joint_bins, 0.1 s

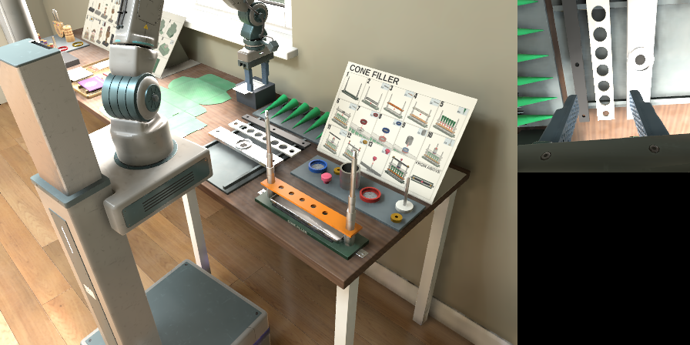R joints -22 29 -26 114 18 42 79, 513 6 223, -1 0 -100, -100 8 1, 56. Torso joints 540. Base. Camera -470 -913 832, 59 57 -58, 66 -75 -7

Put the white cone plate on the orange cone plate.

132 137 133 129 134 118 125 130 128 128 128 128
